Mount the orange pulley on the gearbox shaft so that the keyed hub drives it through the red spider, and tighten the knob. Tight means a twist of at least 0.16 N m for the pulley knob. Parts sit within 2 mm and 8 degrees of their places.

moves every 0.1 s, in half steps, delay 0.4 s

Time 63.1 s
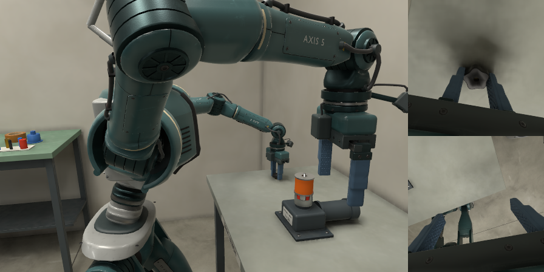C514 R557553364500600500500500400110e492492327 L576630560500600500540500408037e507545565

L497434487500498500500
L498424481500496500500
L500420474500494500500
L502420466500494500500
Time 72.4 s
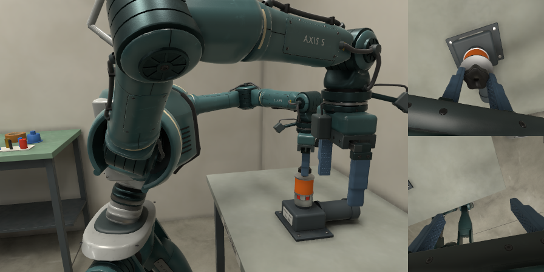C514 R557553364500600500500500400110e492492327 L576586464500600500543500590037e539534529

hold
L500500500
hold
hold
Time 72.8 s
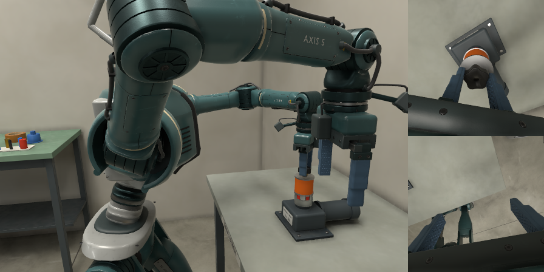C514 R557553364500600500500500400110e492492327 L576586464500600500555500583037e539534529

hold
L500500500500500500514
L500500500500500500510
hold
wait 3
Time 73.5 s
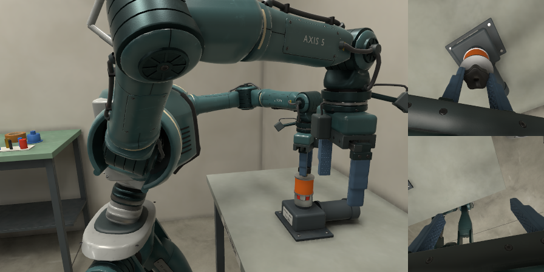C514 R557553364500600500500500400110e492492327 L576586464500600500555500583045e539534529

L497502500500486500500
L497502500500472500500
L497502500500456500500
L500502500500442500500
L500502500500426500500
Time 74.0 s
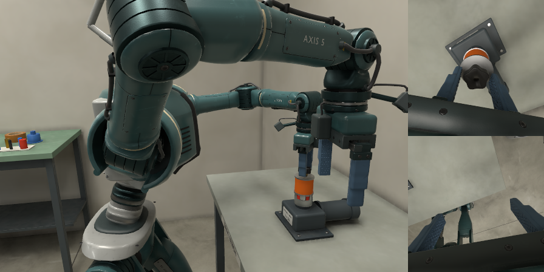C514 R557553364500600500500500400110e492492327 L576586464500600500552500585047e539534529

L500500500500414500500
L498500501500408500500
L500500503500408500500
L501500502498408501500
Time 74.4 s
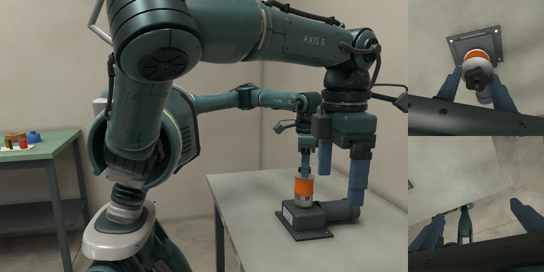C514 R557553364500600500500500400110e492492327 L576586464500600500512500599047e539534529

L502500499498408501500e498490501
L500500500500406500500
L500498500500406500500
L500498500500408500500
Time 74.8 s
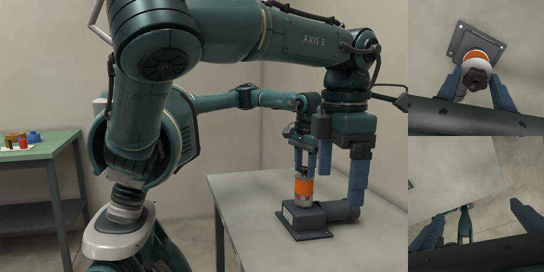C514 R557553364500600500500500400110e492492327 L576586464500600500446500584047e538534529

L500500500500408500500
L500500500501406502500
L500500500501406502500
L500500500500408500500
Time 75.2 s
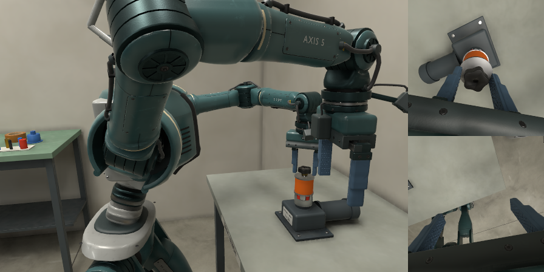C514 R557553364500600500500500400110e492492327 L576586464500600499405500530047e538532529

L500500500500410500500
L500500500500420500500
L499502498500434500500
L499502498500450500500
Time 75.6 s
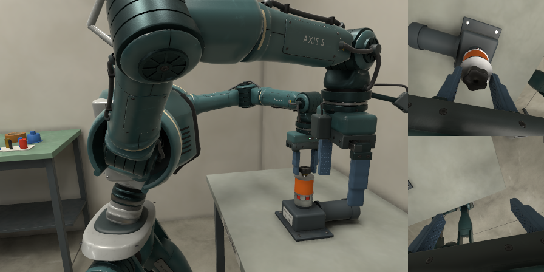C514 R557553364500600500500500400110e492492327 L576586464499600500408499462047e538532529

L500500500500464500500
L501500502500482500500
L500500500500494500500
L500500500
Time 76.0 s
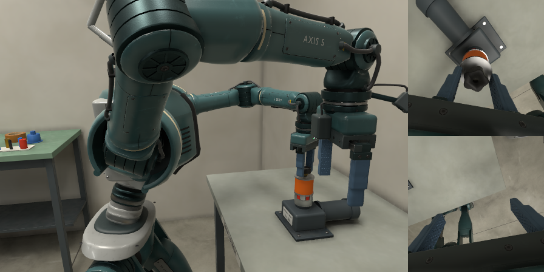C514 R557553364500600500500500400110e492492327 L576586464500600499438499422047e538532529

hold
L500500500500500500494
hold
L500500500500500500494
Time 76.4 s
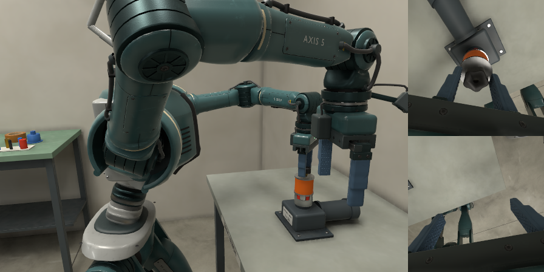C514 R557553364500600500500500400110e492492327 L576586464500600499445499416047e538532529

hold
L499500498500502500494
hold
L500500500500500500500
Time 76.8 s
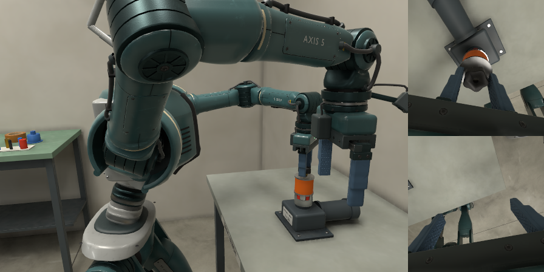C514 R557553364500600500500500400110e492492327 L576586464500600499445499416038e538532529

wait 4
L499500498500506500500
L499500498500520500500
L499500498500530500500
L500500500500530500500
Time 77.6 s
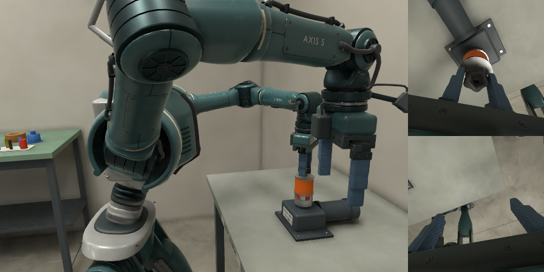C514 R557553364500600500500500400110e492492327 L576586464500600499445499417037e538532529

L500500500500530500500
L500500500500532500500
L500500500500532500500
L500500500500530500500
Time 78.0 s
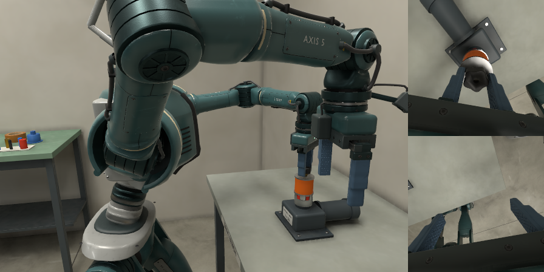C514 R557553364500600500500500400110e492492327 L576586464500600500433499426037e538532529

L500500500500530500500
L500500500500530500500
L500500500500530500500
L500500500500532500500
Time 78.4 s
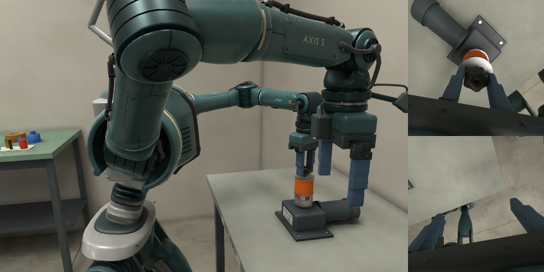C514 R557553364500600500500500400110e492492327 L576586464500600500417499444037e538533529

L500500500500532500500
L500500500500530500500
L500500500500530500500
L500500500500530500500
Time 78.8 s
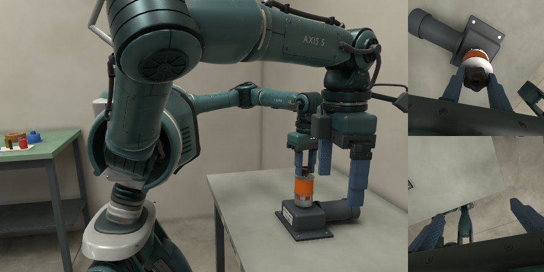C514 R557553364500600500500500400110e492492327 L576586464499600500407499464037e538533529

L500500500500530500500
L500500500500532500500
L500500500500524500500
hold
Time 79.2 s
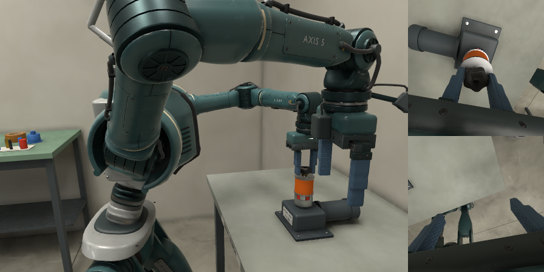C514 R557553364500600500500500400110e492492327 L576586464499600500401499487037e538533529

L500500500500502500500
hold
hold
L500500500500518500500
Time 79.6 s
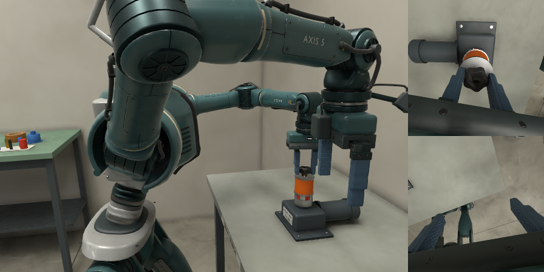C514 R557553364500600500500500400110e492492327 L576586464499600500400499506037e538534529

L500500500500546500500
L500500500500566500500
L500500500500574500500
L500500500500576500500
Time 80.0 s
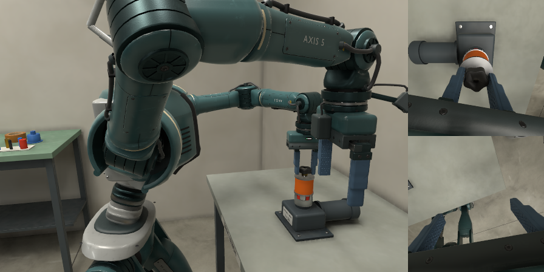C514 R557553364500600500500500400110e492492327 L576586464499600500401499511037e538534529

L500500500500574500500
L500500500498574501500
L500500500498574501500
L500500500500574500500
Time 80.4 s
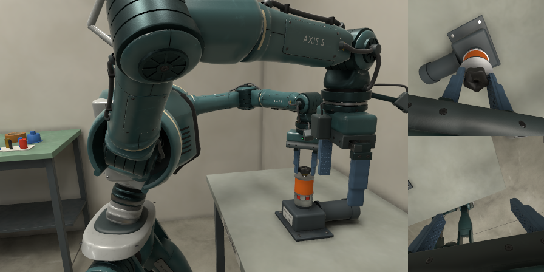C514 R557553364500600500500500400110e492492327 L576587464499600500420499560037e539534529

L500500500499574498500
L500500500499574498500
L500500500500574500500
L500500500498576501500
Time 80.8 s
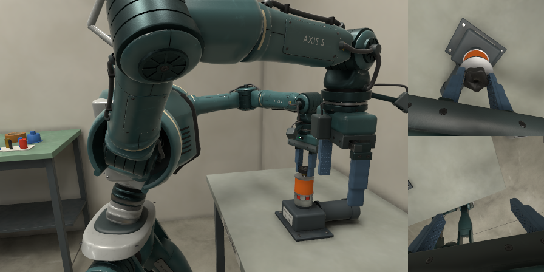C514 R557553364500600500500500400110e492492327 L576587464499600500463499593037e539535529

L500500500498576501500
L500500500500574500500
L500500500500556500500
L500500500498528501500
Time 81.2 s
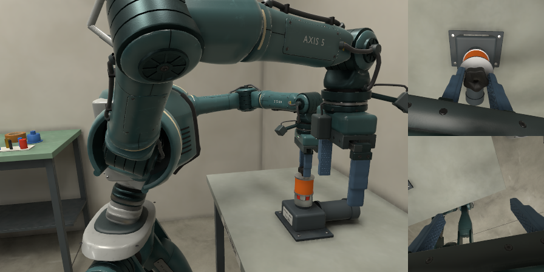C514 R557553364500600500500500400110e492492327 L576587464500600500518500598037e539536529

hold
hold
L500500500500500500520
hold
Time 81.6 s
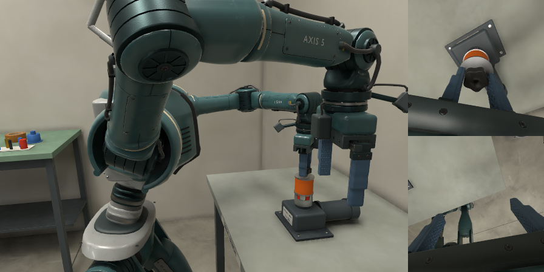C514 R557553364500600500500500400110e492492327 L576587464500600500555500584037e539536529

hold
hold
hold
hold
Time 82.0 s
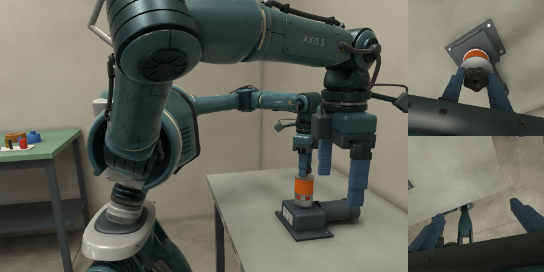C514 R557553364500600500500500400110e492492327 L576587464500600501555500583047e539536529

hold
L500500500500474500500
L500500500500426500500
L500500500500392500500
L500500500500382500500
L500500500500380500500
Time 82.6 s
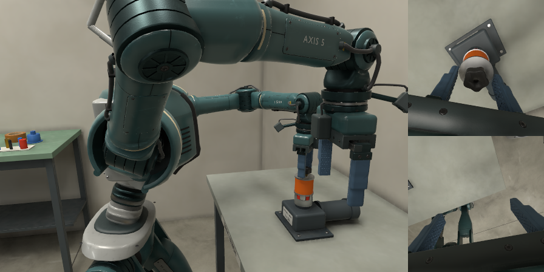C514 R557553364500600500500500400110e492492327 L576587464500600500553500585057e539536529

L500500500500380500500
L500500500500380500500
L500500500500380500500
L500500500500380500500
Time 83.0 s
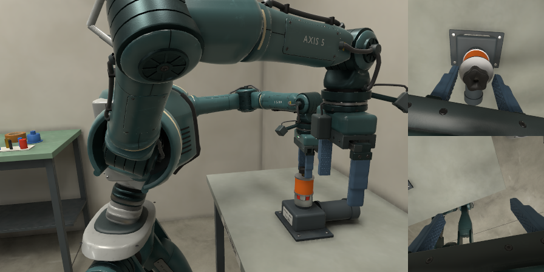C514 R557553364500600500500500400110e492492327 L576587464500600500478500598057e539536529

L500500500500380500500
L500500500500380500500
L499500498500380500500
L499500498500380500500
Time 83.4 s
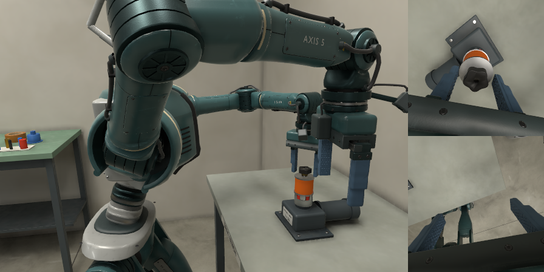C514 R557553364500600500500500400110e492492327 L576587464499600500410500544057e539536529

L500500500500380500500
L501500502500406500500
L500500500500454500500
hold
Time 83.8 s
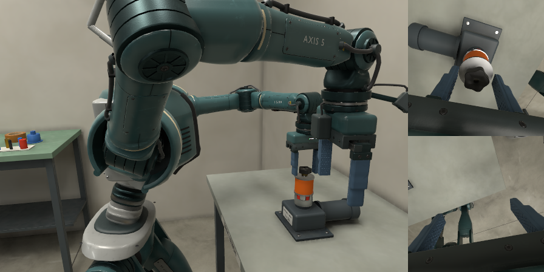C514 R557553364500600500500500400110e492492327 L576587464500600500410499457057e539536529

hold
hold
hold
L500500500500500500494
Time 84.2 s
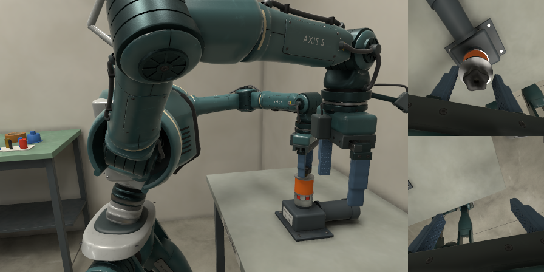C514 R557553364500600500500500400110e492492327 L576587464500600499445499417057e539536529

hold
hold
L501500502500500500494
hold
L500500500500500500494
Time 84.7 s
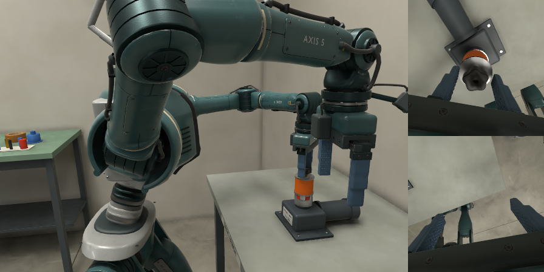C514 R557553364500600500500500400110e492492327 L576587464500600499445499417051e539536529

hold
L500500500500500500494
hold
hold
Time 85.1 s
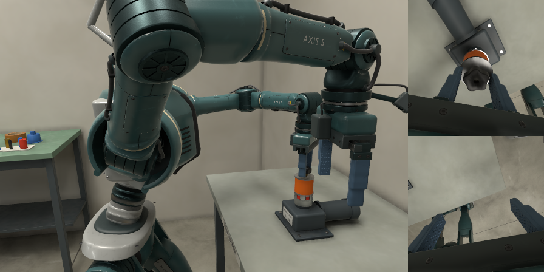C514 R557553364500600500500500400110e492492327 L576587464500600499445499417039e539536529

hold
L500500500500500500494
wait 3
L500500500500518500500
L500500500500550500500
L500500500500572500500
L498500501500578500500
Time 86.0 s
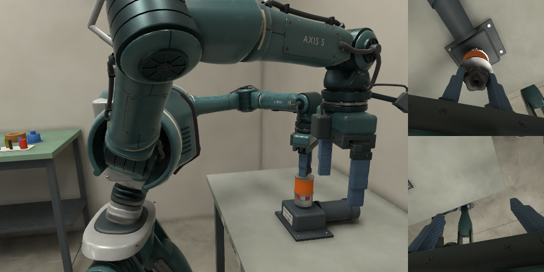C514 R557553364500600500500500400110e492492327 L576587464500600499445499417037e539536529

L498500501500580500500
L500500500500580500500
L500500500500580500500
L500500500500580500500
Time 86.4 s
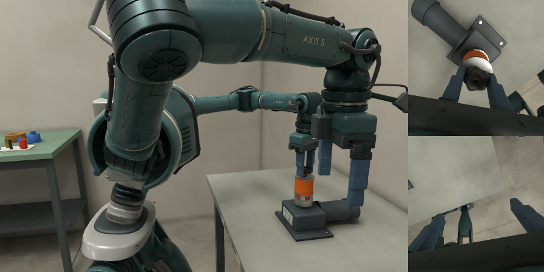C514 R557553364500600500500500400110e492492327 L576587464500600499413500450037e539537529

L500500500500580500500
L498500501500580500500
L498500501500580500500
L500500500500580500500
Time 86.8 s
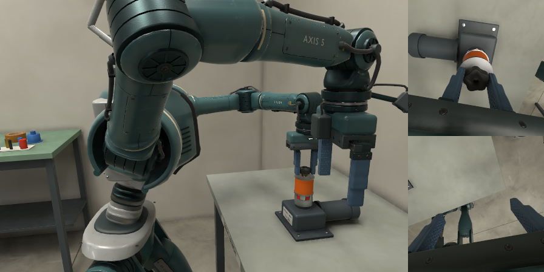C514 R557553364500600500500500400110e492492327 L576587464499600500400499508037e539537529

L500500500500580500500
L500500500500580500500
L500500500500580500500
L500500500500580500500
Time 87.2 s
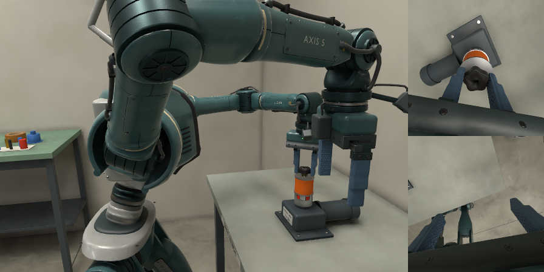C514 R557553364500600500500500400110e492492327 L576587464499600500422499563037e539538529

L500500500500580500500
L500500500500580500500
L500500500498580501500
L500500500498578501500
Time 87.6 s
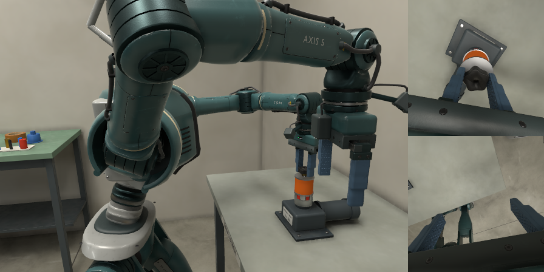C514 R557553364500600500500500400110e492492327 L576587464500600500471499596037e539538529

L500500500500578500500
L500500500500562500500
L500500500500530500500
L500500500500508500500
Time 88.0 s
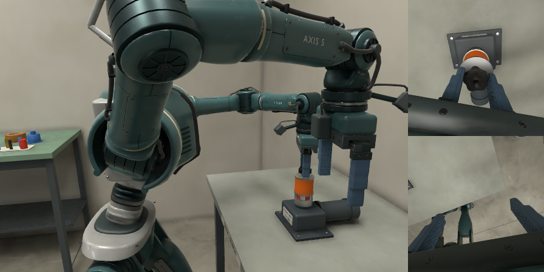C514 R557553364500600500500500400110e492492327 L576587464500600500530500595037e539538529

hold
hold
L500500500500500500520
hold
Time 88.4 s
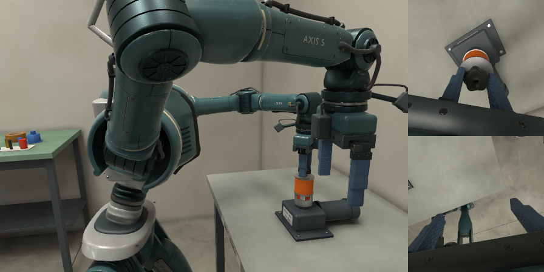C514 R557553364500600500500500400110e492492327 L576587464500600501555500583037e539538529

hold
hold
hold
hold
hold
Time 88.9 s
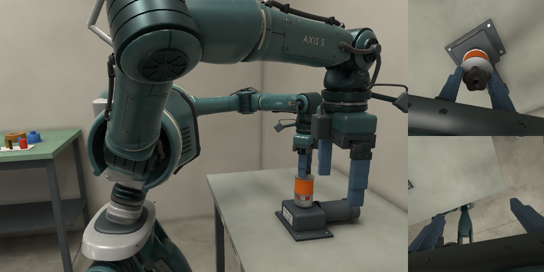C514 R557553364500600500500500400110e492492327 L576587464500600501555500583052e539538529

L500500500500474500500
L500500500500426500500
L500500500500392500500
L500500500500380500500
L500500500500380500500
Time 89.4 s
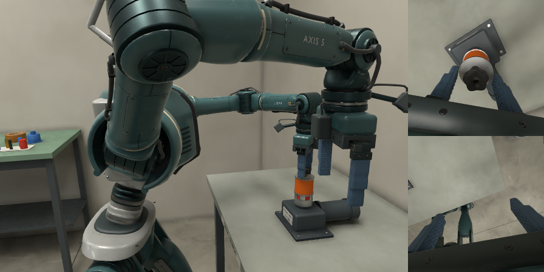C514 R557553364500600500500500400110e492492327 L576587464500600501549500587057e539538529

L500500500500380500500
L500500500500380500500
L500500500500380500500
L500500500500380500500
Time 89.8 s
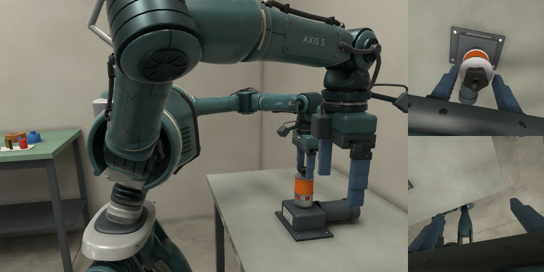C514 R557553364500600500500500400110e492492327 L576587464499600500467499594057e539539529

L500500500500380500500
L500500500500380500500
L500500500500380500500
L500500500500380500500
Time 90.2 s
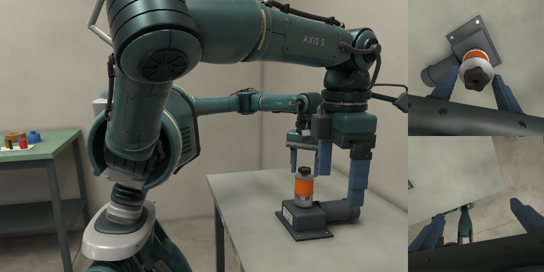C514 R557553364500600500500500400110e492492327 L576587464499600500406499533057e539539529

L500500500500380500500
L500500500500408500500
L500500500500454500500
hold
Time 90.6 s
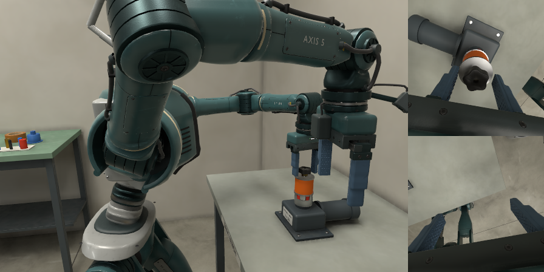C514 R557553364500600500500500400110e492492327 L576587464499600499415499447057e539539529

hold
L500500497
hold
L500500500
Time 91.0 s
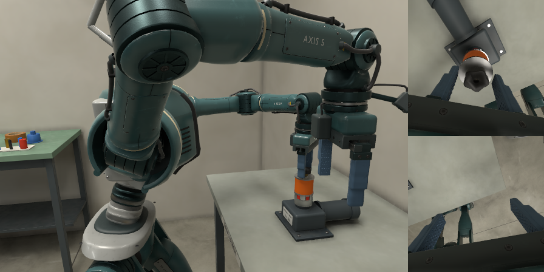C514 R557553364500600500500500400110e492492327 L576587464500600499445499416057e539540529

hold
hold
L500500500500500500494
hold
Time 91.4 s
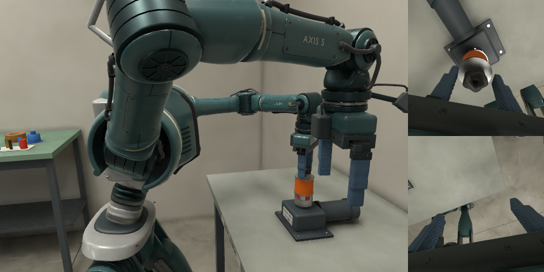C514 R557553364500600500500500400110e492492327 L576587464500600499445499417057e539540529

L500500500500500500494
hold
L500500500500500500494
hold
